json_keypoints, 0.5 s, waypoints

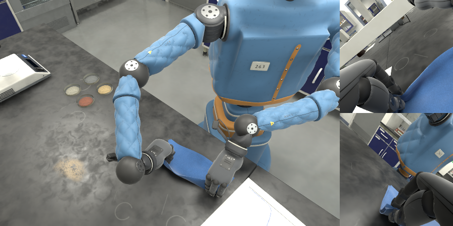R 444 -434 25, -19 14 -97, -78 57 24, 0, tips 16 40 124, 24 51 125, 6 50 126, -13 48 121. L 559 -281 26, 18 -14 -97, -79 57 -23, 0, tips 17 -38 125, 24 -51 125, 6 -50 126, -13 -48 121. Camera 870 -415 738, -66 2 -75, 4 100 -1
{"right": {"points": [466.8, -450.5, 141.4, 451.6, -439.5, 22.4, 435.9, -428.0, 27.2], "thumb": [15.9, 39.9, 124.0], "index": [23.8, 51.1, 124.8], "middle": [5.6, 50.1, 125.5], "ring": [-12.6, 47.8, 121.1]}, "left": {"points": [537.2, -264.5, 142.7, 551.1, -275.4, 23.5, 566.8, -286.8, 28.1], "thumb": [16.6, -38.5, 124.5], "index": [23.8, -51.4, 125.2], "middle": [5.6, -49.8, 125.9], "ring": [-12.6, -47.6, 121.0]}}

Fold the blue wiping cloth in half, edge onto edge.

{"right": {"points": [466.0, -451.0, 141.4, 460.1, -445.8, 19.8, 426.6, -421.4, 30.0], "thumb": [17.2, 27.4, 123.7], "index": [25.1, 66.3, 124.6], "middle": [5.6, 65.5, 125.0], "ring": [-14.1, 64.2, 121.4]}, "left": {"points": [537.6, -264.5, 142.8, 542.4, -268.3, 21.1, 575.6, -292.4, 30.5], "thumb": [17.0, -28.0, 122.8], "index": [24.9, -66.3, 123.9], "middle": [5.6, -65.3, 124.1], "ring": [-13.9, -63.9, 120.8]}}
